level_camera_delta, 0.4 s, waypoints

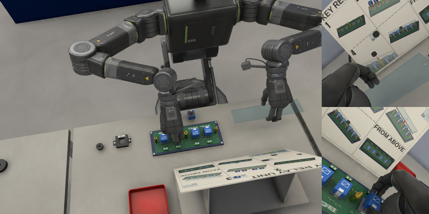R -8 862 428, 0 100 0, 14 0 -99, 23, tips 15 28 125, 24 67 125, 7 66 125, -10 42 56, -22 42 51. L 322 821 487, 0 100 0, -15 0 99, 48, tips 16 -14 124, 23 -78 125, 6 -78 126, -10 -43 56, -22 -41 51. Base. Camera 923, -7 84 53, 100 8 0

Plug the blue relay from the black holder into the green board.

R499510501499500501485t501514496i499493498m499492498r500500500l500500500 L500500500500500500485t501477495i499512498m500511498r500500500l500500500
